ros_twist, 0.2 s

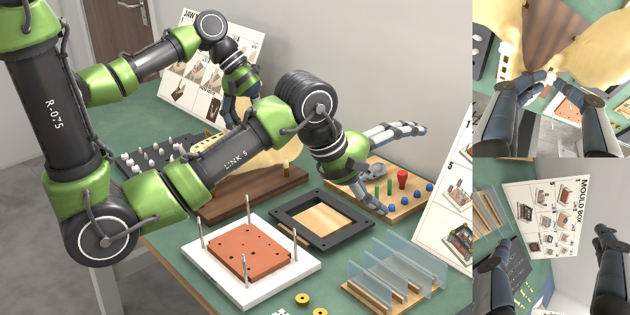R 586 -335 261, 86 -18 -48, 49 -1 87, 126, tips 0 -75 146, 12 74 147, -12 74 147. L 586 115 175, 0 0 -100, 40 -91 0, 11, tips 0 12 145, 12 -15 146, -12 -18 147. Base. Camera -93 -938 809, 45 74 -49, 82 -57 -10

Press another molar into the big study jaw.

right_twist: {linear: {x: 0.000, y: 0.000, z: 0.000}, angular: {x: 0.00, y: 0.00, z: 0.00}}
right_gripper: {position: 0.126}
right_thumb: {thumb_x: 0.000, thumb_y: 0.000, thumb_z: 0.000}
right_index: {index_x: 0.000, index_y: 0.000, index_z: 0.000}
right_middle: {middle_x: 0.000, middle_y: 0.000, middle_z: 0.000}
left_twist: {linear: {x: 0.006, y: -0.001, z: -0.014}, angular: {x: 0.09, y: 0.02, z: 0.09}}
left_gripper: {position: 0.000}
left_thumb: {thumb_x: 0.000, thumb_y: 0.000, thumb_z: 0.000}
left_index: {index_x: 0.000, index_y: 0.000, index_z: 0.000}
left_middle: {middle_x: 0.000, middle_y: 0.000, middle_z: 0.000}
cmd_vel: {linear: {x: 0.000, y: 0.000}, angular: {z: 0.00}}
